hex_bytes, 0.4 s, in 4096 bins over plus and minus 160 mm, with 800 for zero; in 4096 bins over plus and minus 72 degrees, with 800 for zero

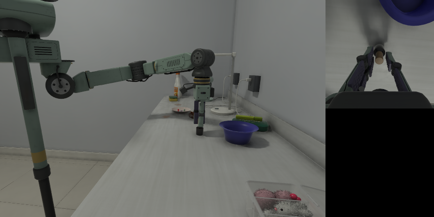R 150 215 697, 0 100 0, -4 0 -100, 28. Camera 275, 0 23 97, 100 0 0

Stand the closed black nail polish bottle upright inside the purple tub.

7FF8057FB8018022BCC4B
